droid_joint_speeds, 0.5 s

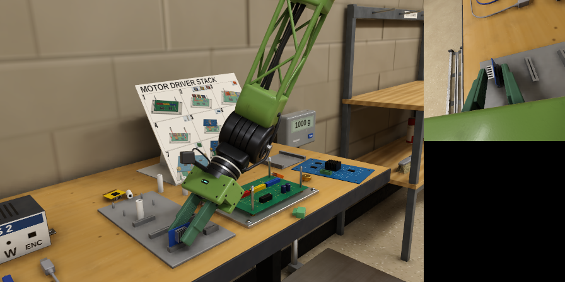R joints -14 57 99 106 38 31, 950 362 825, 32 69 -64, 91 -42 0, 30. Torso joints 662. Base. Camera 649 840 1157, 41 -88 -26, -91 -41 -5

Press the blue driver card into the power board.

[0.00, 0.00, 0.00, 0.00, 0.00, 0.00, 0.99, 0.000, 0.000, 0.000, 0.000]
